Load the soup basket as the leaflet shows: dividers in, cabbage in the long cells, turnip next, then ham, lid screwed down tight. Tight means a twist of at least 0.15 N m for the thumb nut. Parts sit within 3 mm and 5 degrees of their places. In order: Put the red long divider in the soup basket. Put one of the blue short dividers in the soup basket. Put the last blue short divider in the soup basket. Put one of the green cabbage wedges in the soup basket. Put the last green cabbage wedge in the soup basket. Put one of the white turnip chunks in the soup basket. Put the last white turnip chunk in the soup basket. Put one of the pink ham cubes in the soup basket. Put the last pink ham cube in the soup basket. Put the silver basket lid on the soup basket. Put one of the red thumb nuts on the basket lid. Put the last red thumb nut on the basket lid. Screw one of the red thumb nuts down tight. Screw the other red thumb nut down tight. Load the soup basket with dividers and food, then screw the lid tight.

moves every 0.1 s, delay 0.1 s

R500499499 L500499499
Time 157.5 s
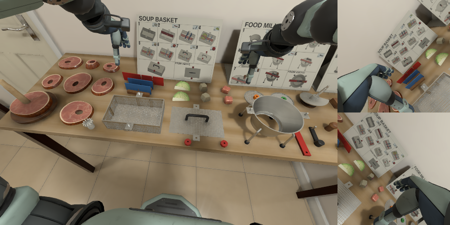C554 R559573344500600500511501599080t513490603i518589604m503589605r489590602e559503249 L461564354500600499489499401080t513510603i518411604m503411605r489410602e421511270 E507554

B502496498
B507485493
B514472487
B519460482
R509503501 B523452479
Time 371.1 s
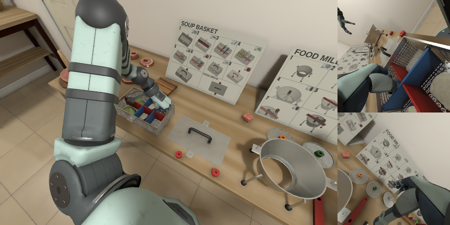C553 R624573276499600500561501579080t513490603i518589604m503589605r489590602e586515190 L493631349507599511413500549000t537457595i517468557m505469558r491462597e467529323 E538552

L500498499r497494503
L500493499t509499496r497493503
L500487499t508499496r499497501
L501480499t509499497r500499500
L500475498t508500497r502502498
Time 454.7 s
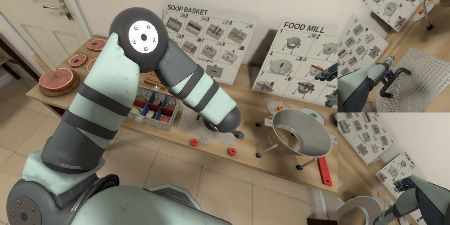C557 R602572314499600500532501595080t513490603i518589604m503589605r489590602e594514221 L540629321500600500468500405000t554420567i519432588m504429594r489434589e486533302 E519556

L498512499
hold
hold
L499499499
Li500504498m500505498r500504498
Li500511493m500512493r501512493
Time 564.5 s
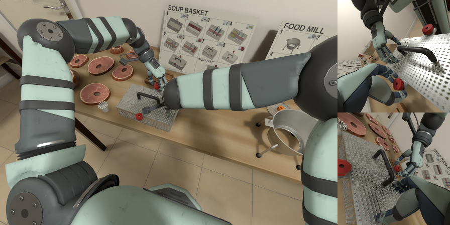C557 R496617333499600501487499599070t512497604i518580606m503578604r490581602e544526275 L486615361500600501419499559038t515485604i520434605m504435605r492465550e436544319 E519556

Li500501500m501500500r500500504
hold
hold
L501500499500499500500r500500501
L501500499500495500500
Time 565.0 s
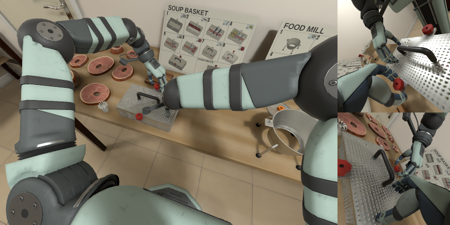C557 R496617333499600501487499599070t512497604i518580606m503578604r490581602e544526275 L486615361499600501419499559041t513488604i520434605m505434605r492466555e436544319 E519556

L500500500500491500500
L500499500500487500500
L500499499500484500500
L501499499500483500500
L500499499500483499500
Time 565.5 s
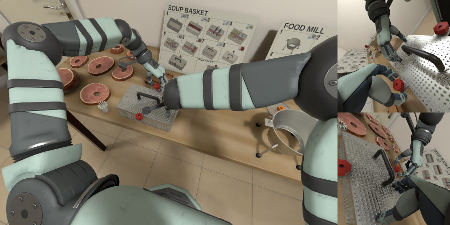C557 R496617333499600501487499599070t512497604i518580606m503578604r490581602e544526275 L486615361499600501408499540041t513488604i520434605m505434605r492466556e429544318 E519556

L500499500500483499500
L500500500500483500500
L501500500500483500500
L501500499500483500500
L500499499500483500500
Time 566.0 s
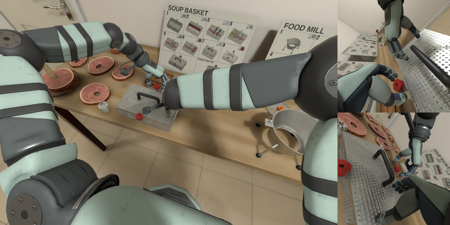C557 R496617333499600501487499599070t512497604i518580606m503578604r490581602e544526275 L486615361500600500400500509041t513488604i520434605m505434605r492466556e419546315 E519556

L500499499500484500500
L500499499500487500500
L501500499500491500500e493505498
L501500500500495500500
hold
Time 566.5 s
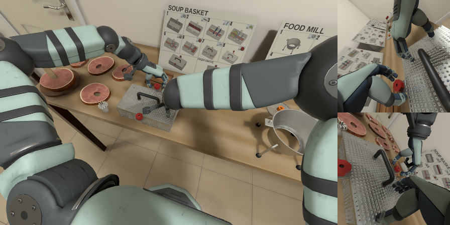C557 R497617333499600501487499599070t512497604i518580606m503578604r490581602e544526275 L485615361500600500401500485041t513488604i520434605m505434605r492466556e413548312 E519556

hold
hold
L501500501
L502500502
hold
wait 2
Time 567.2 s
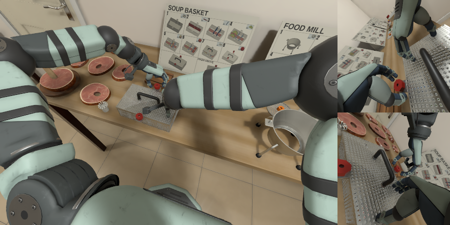C557 R497617333499600501487499599070t512497604i518580606m503578604r490581602e544526275 L486615361500600500401500485041t513488604i520434605m505434605r492466556e413548312 E519556

hold
hold
L501500499
hold
L501500500
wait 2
Lt499498500i500502500m500501500
Lt499495500i500505500m500504500
Lm500504500
Lt500496500i500505500m500504500
Lt500496500i500504500m500504500
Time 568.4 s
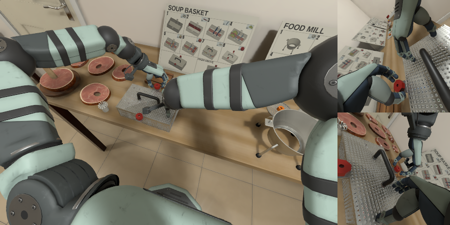C557 R497617333499600501487499599070t512497604i518580606m503578604r490581602e544526275 L486615361500600500401500485033t512484604i520439605m505437605r492466556e413548312 E519556

Li500504500m500504500
Lt500497500i500504500m500504500
Lt500497500i500504500m500504500
Lt500501500i500504500m500504500
Lm500504500
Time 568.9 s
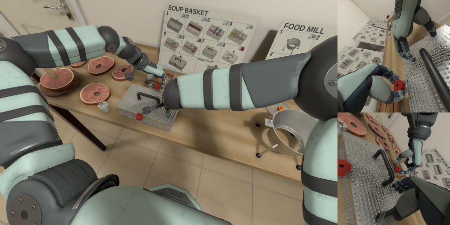C557 R497617333499600501487499599070t512497604i518580606m503578604r490581602e544526275 L486615361500600500401500485024t512481604i520444605m505444605r492466556e413548312 E519556

Li500499500m500504500
Lt500496500i499502500m500501500
L500500500500501500500t501490499i499505499m500503499r500500498
L500500500500510500500t501486497i499507498m500505497
L500500500500520500500t501486496i499508497m500507497r500500497
L501501501500530500500t500486496
L501500500500538500500r500500498
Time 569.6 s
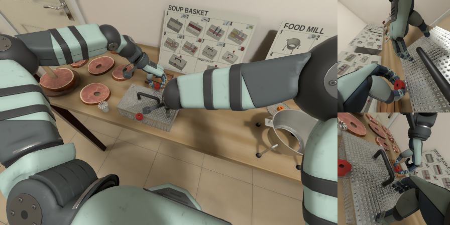C557 R497617333499600501487499599070t512497604i518580606m503578604r490581602e544526275 L486615361500600500400500499020t514479604i520446605m505446605r492466553e416547314 E519556

L501500500500542500500t496485495i499510497m500506497r500500498
L501500500500540500500t494482495i499511497m500507497r500500498
L500500499499530501500t496481494i498513496m500507497r500500498
L499500498499520501500r500500498
L498500498500514500500t494481494m500505498r500500498
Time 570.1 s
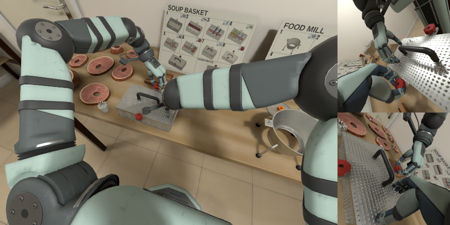C557 R496617333499600501487499599070t513497604i518580606m503578604r490581602e543526275 L486615361500600500421500561018t517478604i520444605m505449604r492466550e436543319 E519556

L499500499500496500500r500499498
Lt492481493i499515495
hold
L500500499t492482493r500499499
hold
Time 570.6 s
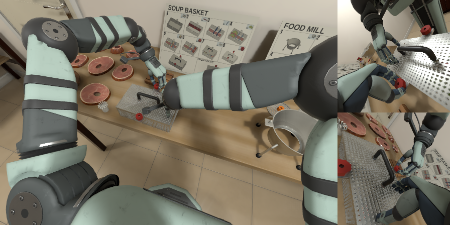C557 R496617333499600501487499599070t512497604i517580606m503578604r490581602e544526275 L486615361500600501422500563018t516477604i519444605m505449604r492465548e438543320 E519556

Lt495489497i500509498m500503499
Lt500498500i500501500m500501500r500501501
Lt501500500i500499500m500499500
Lt501500500
Lt500501500i500499500m500498500
hold
Lt499504500i500496500m500495500
Lt498507500i500492499m500488500r500501503
Lt497509500i500490499m501483500r500501505
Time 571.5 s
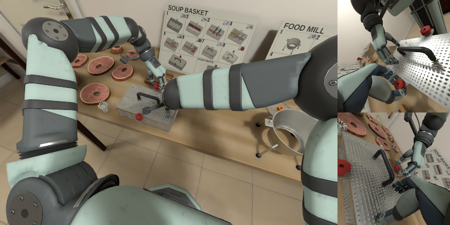C557 R496617333499600501487499599070t512497604i518580606m503578604r490581602e543526275 L486615361500600500422500563027t516482604i519439606m505444604r492465548e438543320 E519556

Lt497511500i500490500m500486501r500501505
Lt498511500i500490500m500490500r500500504
Lm500494500
Lr500500502
hold
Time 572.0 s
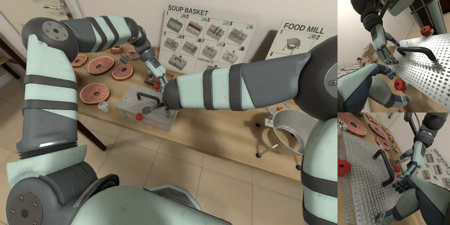C557 R496617333499600501487499599070t512497604i518580606m503578604r490581602e544526275 L486615361500600500422500563058t513496604i519425605m505425605r492466555e438543320 E519556

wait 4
R501508496 L501496500
R502496496 L501487500
R503482496 L500479500
R506470496t500500501m500501500 L498475498
R512467490t500499500 L495473496
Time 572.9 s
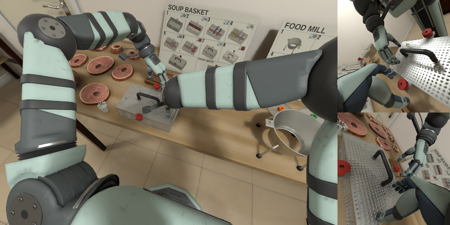C557 R497613332500600499487501599069t513498604i518580606m503580606r490581602e545524272 L486610361500600500422500563059t513497604i519425605m505425605r492466556e438540317 E519556

R522468481 L489472495
R531468476 L482470495
R536468474 L474466494
R538468473 L469463494
R537468472t500501500 L468462494
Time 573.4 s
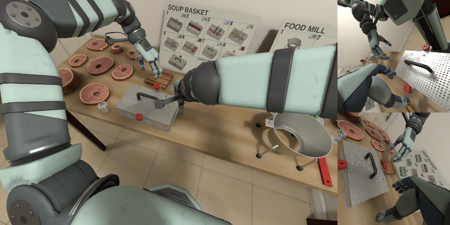C557 R509596323500600499487501599070t513497604i518580606m503581605r490581602e558512259 L478594359500600500422500563059t513497604i519425605m505425605r492466556e434532311 E519556

R534471473 L471464495
R530476478e532497472 L477470496
R522484486e526503484 L485480497
R511492494e514503495 L493491499
R503498498
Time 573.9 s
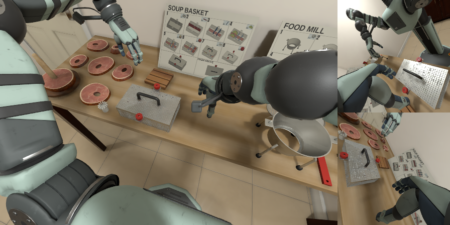C557 R526583312500600500487500599069t513498604i518580606m503581605r490581602e576509243 L464578358500600500422500563059t513497604i519425605m505425605r492466556e431524305 E519556

hold
hold
hold
hold
L502499497
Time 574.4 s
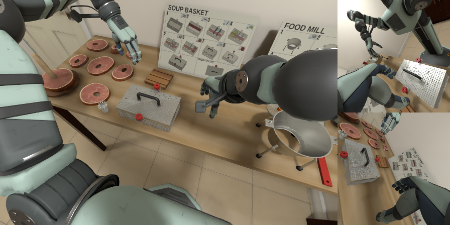C557 R526582311500600499487501599069t513498604i518580606m503581605r490581602e577509242 L464577358500600500422500563059t513497604i519425605m505425605r492466556e431524304 E519556

R502500499 L501499497
hold
hold
L501499498
hold
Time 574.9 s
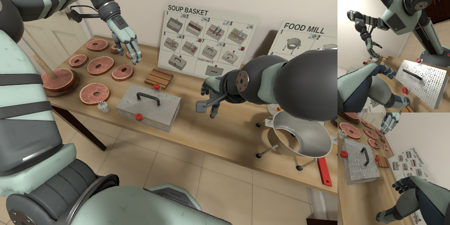C557 R527582311500600499487501599069t513498604i518580606m503581605r490581602e578509242 L464577357500600500422500563059t513497604i519425605m505425605r492466556e431524304 E519556

hold
hold
hold
hold
hold
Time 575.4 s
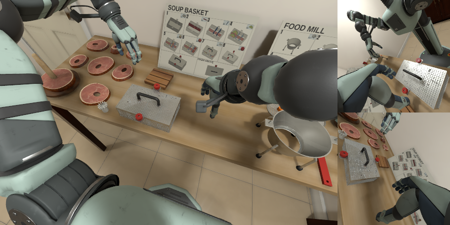C557 R527582311500600499487501599069t513498604i518580606m503581605r490581602e578509242 L464577357500600500422500563059t513497604i519425605m505425605r492466556e431524304 E519556

done
